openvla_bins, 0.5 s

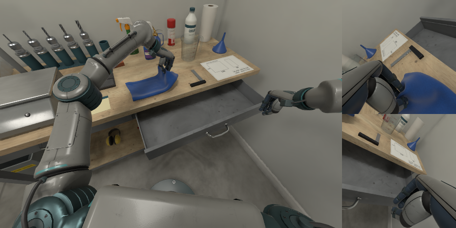R 391 -15 483, 1 59 81, 8 -80 59, 5, tips 15 37 122, 21 58 122, 4 58 123, -12 58 119, -28 60 108. L -18 -245 650, 0 58 82, -91 35 -24, 5, tips 15 -29 122, 21 -49 119, 4 -48 123, -12 -47 120, -28 -49 106. Camera 610, 0 -59 -81

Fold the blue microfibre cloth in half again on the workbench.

128 128 128 128 128 128 16 128 128 128 128 128 128 128 128 128 128 128 128 128 128 128 62 145 99 127 129 128 0 128 127 128 128 128 128 128 128 128 128 128 128 128 128 128
